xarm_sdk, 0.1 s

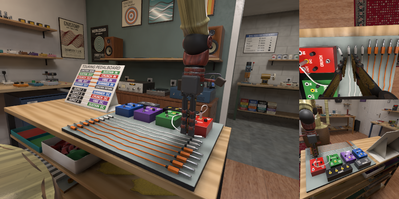R 602 -45 58, 0 0 -100, -100 -6 0, 17. Camera 120 -207 253, 81 55 -20, 57 -82 4
arm.set_servo_cartesian([601.8, -44.5, 58.1, -179.9, 0.0, -86.6])
arm.set_gripper_position(107)

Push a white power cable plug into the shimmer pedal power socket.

arm.set_servo_cartesian([603.0, -58.4, 41.5, -180.0, 0.0, -88.0])
